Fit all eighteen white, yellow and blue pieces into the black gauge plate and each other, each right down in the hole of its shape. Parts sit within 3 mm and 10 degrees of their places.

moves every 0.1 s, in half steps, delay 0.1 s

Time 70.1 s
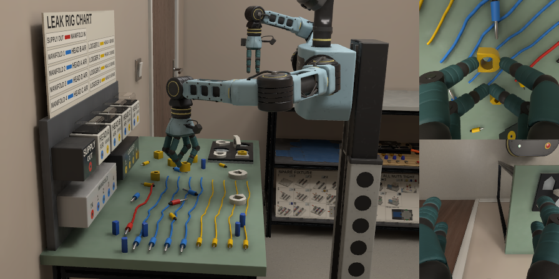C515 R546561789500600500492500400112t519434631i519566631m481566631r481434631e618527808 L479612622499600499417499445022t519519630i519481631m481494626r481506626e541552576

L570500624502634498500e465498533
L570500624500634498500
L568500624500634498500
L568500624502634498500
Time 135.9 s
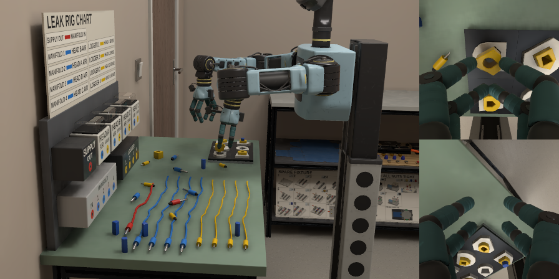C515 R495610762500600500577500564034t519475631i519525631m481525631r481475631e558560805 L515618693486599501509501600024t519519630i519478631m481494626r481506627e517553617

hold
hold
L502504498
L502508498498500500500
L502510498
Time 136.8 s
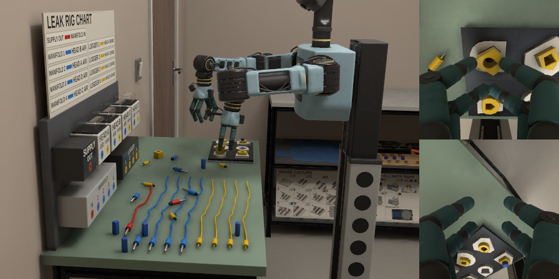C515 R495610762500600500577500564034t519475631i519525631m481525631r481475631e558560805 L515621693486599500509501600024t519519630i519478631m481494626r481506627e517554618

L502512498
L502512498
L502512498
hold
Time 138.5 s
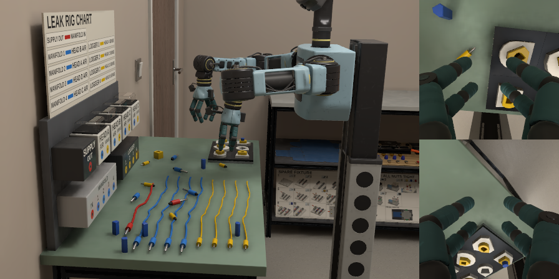C515 R495610762500600500577500564034t519475631i519525631m481525631r481475631e558560805 L515616679486599499496500600040t519528631i519472631m481476630r481524630e519552607

L503492324500440494500
L503496324499440494500
L503500322499440494500r500501501
L503500322500440494500
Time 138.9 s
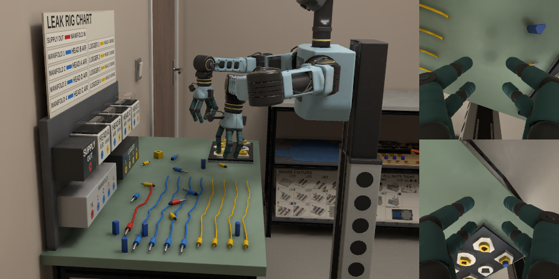C515 R495610761500600500577500564034t519475631i519525631m481525631r481475631e559560805 L515614650490599497463499593039t519527631i519472631m481474631r481526631e535550581

L503500322500438494500
L503500322500438494500
L503500322500440496500
L503500322500440496500
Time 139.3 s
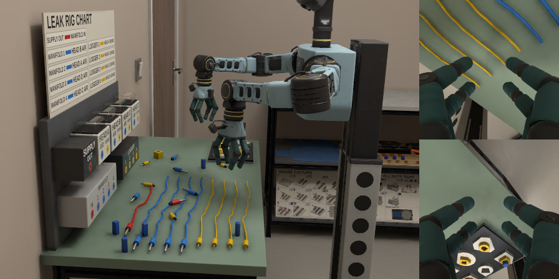C515 R495610761500600500577500564034t519475631i519525631m481525631r481475631e558560805 L515614621495600496434500575039t519527631i519472631m481473631r481527631e562550564

L503500322502440496500
L501500321502440496500e601500494
L501500321502440498500e580502501
L501498321502438498500e560506503
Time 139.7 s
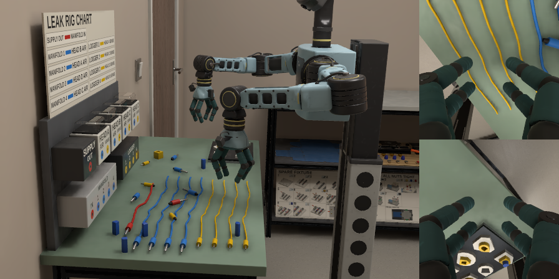C515 R495610761500600500577500564034t519475631i519525631m481525631r481475631e558561805 L515614592498600497412500548039t519527631i519472631m481473631r481527631e583550561

L503500322502438498500e540502501
L503502322502440498500e522500502
L504508328502442500500e504500500
L503512342500448500500e488500499
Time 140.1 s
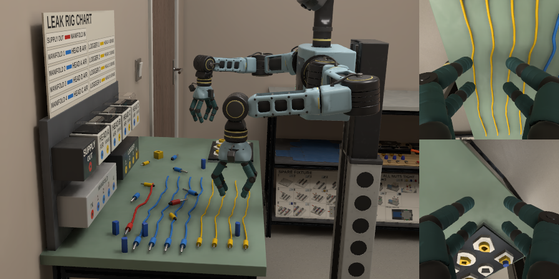C515 R495609761500600500577500564034t519475631i519525631m481525631r481475631e558560804 L515615562500600500401500515039t519527631i519472631m481473631r481527631e591550561

L503520372498462500500e484504501
L504524408498476502500
L502518446
hold
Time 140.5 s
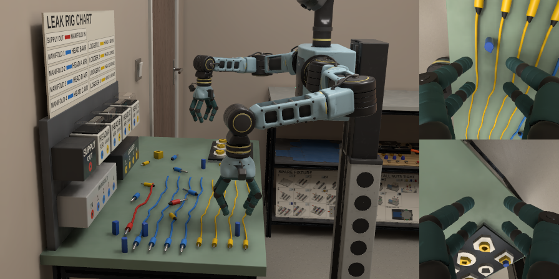C515 R495609761500600500577500564034t519475631i519525631m481525631r481475631e558560804 L516618542500600501400500495039t519527631i519472631m481473631r481527631e589551561

hold
hold
hold
L502498500
hold
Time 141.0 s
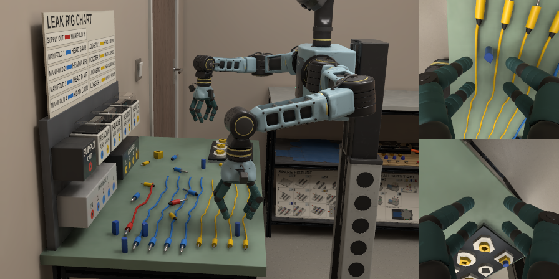C515 R495610761500600500577500564034t519475631i519525631m481525631r481475631e558560804 L516619540499600500400499493039t519527631i519472631m481473631r481527631e589551561

L502504500t500496501i500505500m500504501r500494500
L504514502
L504522502500502498500t500495500i500505500m500505500r500494500
L502524502t500494500i500505500m500506500r500494500
L502520502t500494500i500505500m500506500r500494500
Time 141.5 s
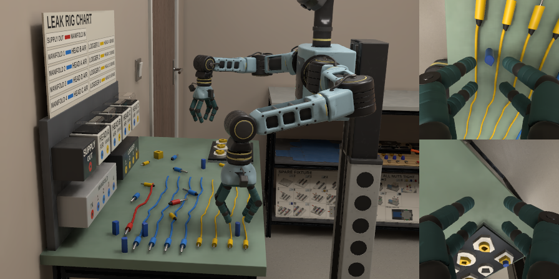C515 R495609761500600500577500564034t519475631i519525631m481525631r481475631e558560804 L516622540500600500400500494029t519523631i519477631m481478631r481521631e588551561

Lt500494500i500505500m500506500r500494500
Lt500494500i500505500m500506500r500494500
Lt500494500i500505500m500506500r500494500
Lt500494500i500505500m500506500r500494500
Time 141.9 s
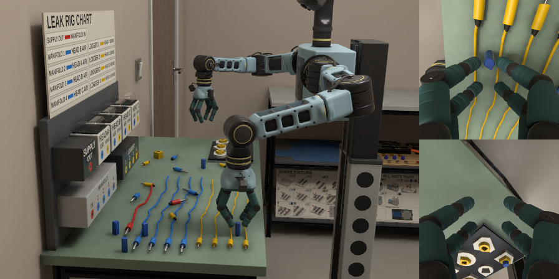C515 R495609761500600500577500564034t519475631i519525631m481525631r481475631e558560804 L516624540501600500400501494016t519515631i519483631m481485631r481514631e587551561

Lt500494500i500505500m500506500r500494500
Lt500499500i500501500m500506500r500494500
Lm500506499r500494499
Lt500495498i500505498m500504498r500496498
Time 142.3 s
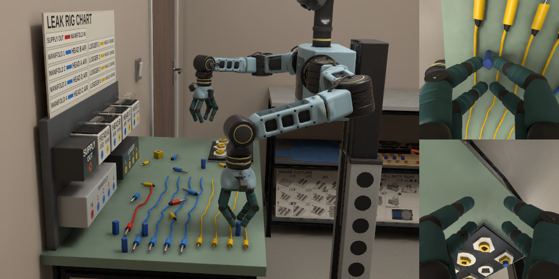C515 R495610761500600500577500564034t519475631i519525631m481525631r481475631e558560804 L516624540500600500400500494010t519512632i519485632m481492631r481507631e587551561

Lt500489496i500513495m500510495r500490495
Lt500485494i500521491m500517491r500483491
Lt500485493i500524489m500519489r500481489
L501482508
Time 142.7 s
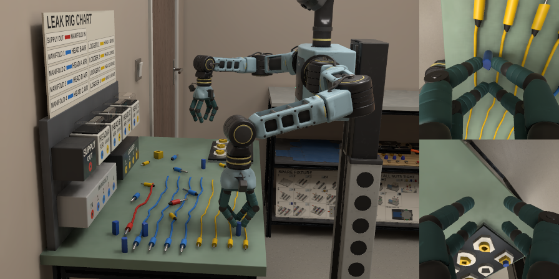C515 R495609761500600500577500564034t519475631i519525631m481525631r481475631e558560804 L516624540500600500400500494007t519509631i519486631m481494630r481505630e587551561

L501454518m500518490
L500430550500502500500i500523489
L500422596500506500500
L501434639500510500500
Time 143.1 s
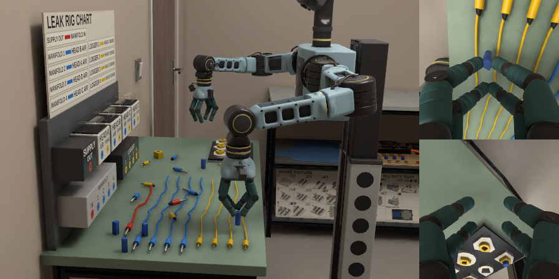C515 R495609761500600500577500564034t519475631i519525631m481525631r481475631e558560804 L515617545500600500400500495007t519509631i519486631m481494630r481505630e589550561

L500456665500512500500e504502502
L501476679500514498500e486504499
L501490683502514498500
L501496685502516498500
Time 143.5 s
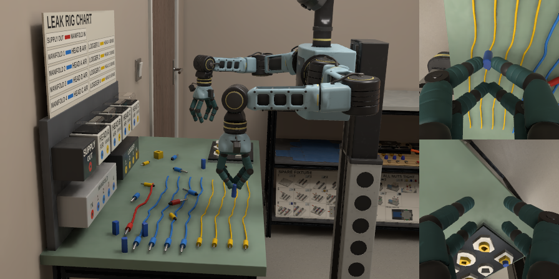C515 R495609761500600500577500564034t519475631i519525631m481525631r481475631e558560804 L515609571500600499400500502007t519509631i519486631m481494630r481505630e591550561

L501500685502514498500
L501500687502514500500
L503500687504514500500
L503500687504514500500
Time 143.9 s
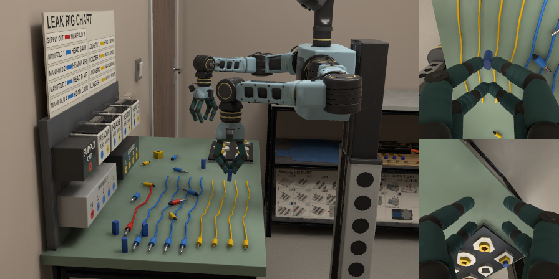C515 R495610761500600500577500564034t519475631i519525631m481525631r481475631e558560804 L514609602500600498400500510007t519509631i519486631m481494630r481505630e580549561

L503500687504514498500e350494542
L503500687502516498500e340492563
Re498496500 L501500687502516500500e338490585
L503500687502514500500e343492607
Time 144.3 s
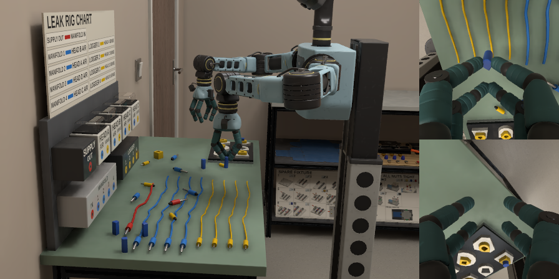C515 R495610761500600500577500564034t519475631i519525631m481525631r481475631e558560804 L513609632500600499402501518007t519509631i519486631m481494630r481505630e556549566

L503498687502514500500e353494628
Re498506498 L503498687502514500500e370496644
L503500687504514500500e388502659
L503504683504514500500e410508663
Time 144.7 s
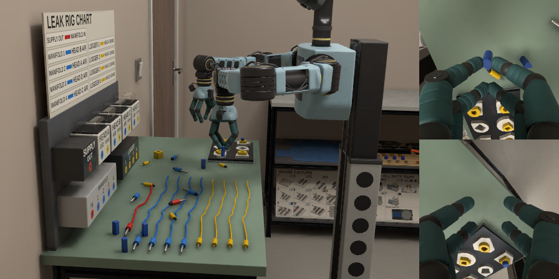C515 R495610761500600500577500564034t519475631i519525631m481525631r481475631e558559805 L512609663500600498403501526007t519509631i519486631m481494630r481505630e531547586

L503508677504514500500e432510663
L503514653504512500500e456512645
L504522619
L504522579504504502500
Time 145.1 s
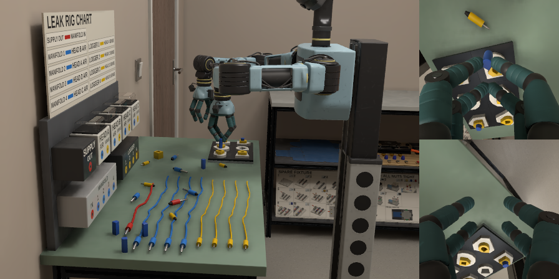C515 R495610762500600500577500564034t519475631i519525631m481525631r481475631e559560805 L511611691501600499406502533007t519509631i519486631m481494630r481505630e518548613

L505514541
hold
hold
L502500500
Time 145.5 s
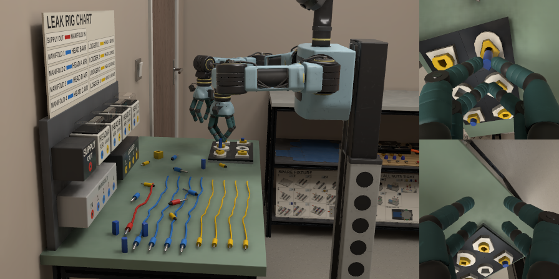C515 R495610762500600500577500564034t519475631i519525631m481525631r481475631e559560805 L512613698500600500406500534007t519509631i519486631m481494630r481505630e516550622

hold
hold
L498502498499498494500
L496502498499496490500
L496506498499498490500
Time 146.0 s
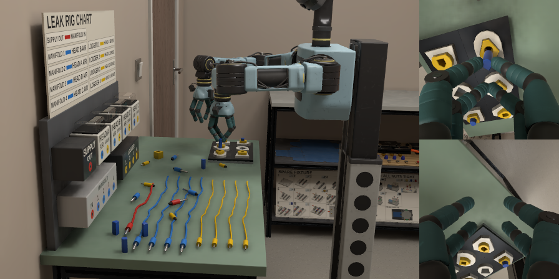C515 R495610762500600500577500564034t519475631i519525631m481525631r481475631e559560805 L512613698501600500406501534007t519509631i519486631m481494630r481505630e516550622

L498510498
L500512498498500498500
L502512498
L502512498
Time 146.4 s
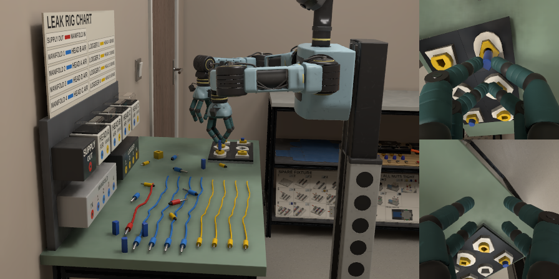C515 R495610762500600500577500564034t519475631i519525631m481525631r481475631e559560805 L511615698505600499406505533007t519509631i519486631m481494630r481505630e516551623

L502512498
L502512496
L502512496
L500498498
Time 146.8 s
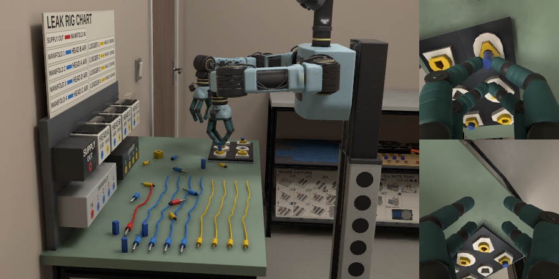C515 R495610762500600500577500564034t519475631i519525631m481525631r481475631e559560805 L511617698505600498406506533007t519509631i519486631m481494630r481505630e516552624

hold
hold
hold
hold
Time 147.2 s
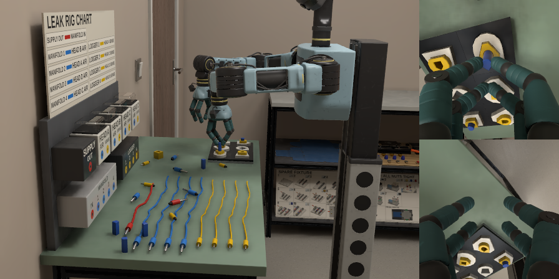C515 R495610762500600500577500564034t519475631i519525631m481525631r481475631e559560805 L511617698505600499406506533007t519509631i519486631m481494630r481505630e516552623

hold
L502486498
L502476498
L502478498
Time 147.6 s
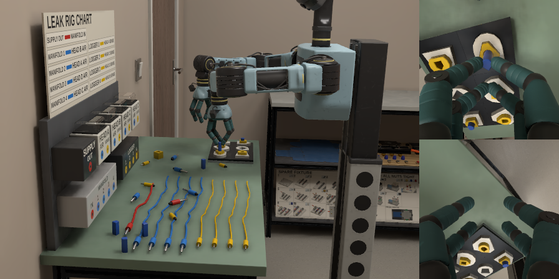C515 R495610762500600500577500564034t519475631i519525631m481525631r481475631e559560805 L511616698505600499406506533007t519509631i519486631m481494630r481505630e516552623

hold
Lt499487494i500524488
hold
hold
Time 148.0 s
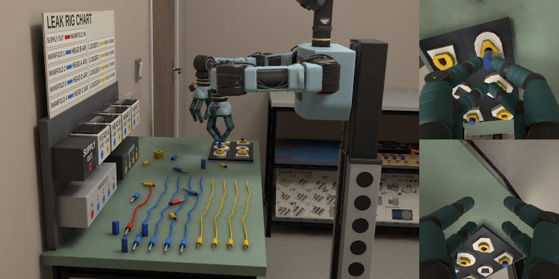C515 R495610762500600500577500564034t519475631i519525631m481525631r481475631e559560805 L511613698505600499406505533007t519509631i519486631m481494630r481505630e516551623

L502500496
L502504494
L502510494
L502512496
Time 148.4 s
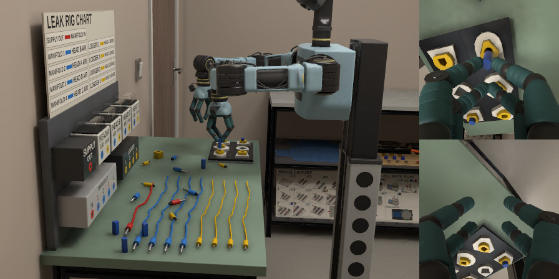C515 R495610762500600500577500564034t519475631i519525631m481525631r481475631e559560805 L511614698505600499406506533007t518509631i519486631m481494630r481505630e516551623

L502512498
L502512498500502500500
L502512498
L500512498
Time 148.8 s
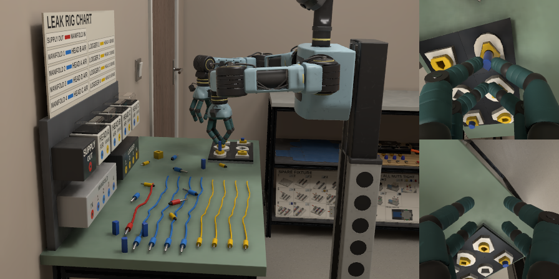C515 R495610762500600500577500564034t519475631i519525631m481525631r481475631e559560805 L511616698506600499406506533007t518509631i519486631m481494630r481505630e516552623

L500512498
L500512498
L502512498
L502512498
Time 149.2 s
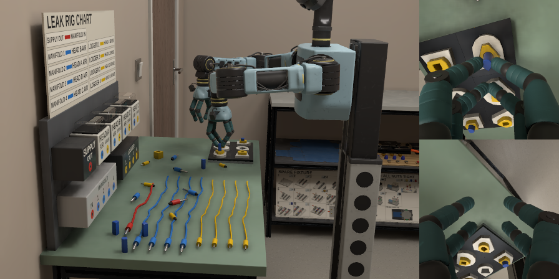C515 R495610762500600500577500564034t519475631i519525631m481525631r481475631e559560805 L511618698506600498406506534007t518509631i519486631m481494630r481505630e516553623

L502512498
L502512498
L502510498
hold
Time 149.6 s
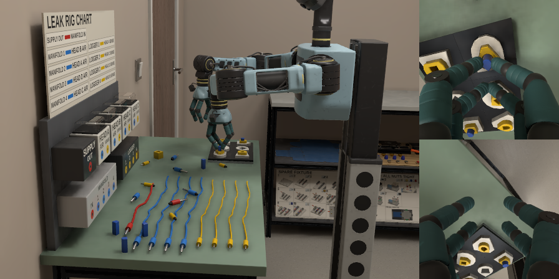C515 R495610762500600500577500564034t519475631i519525631m481525631r481475631e559560805 L511620698506600498406506534007t518509631i519486631m481494630r481505630e516554624

hold
hold
L502500496t501490496i499518492m500514493r500486493
Lt500497499i500506498m500505498r500495498
Lt500501500i500499500m500499500r500501500
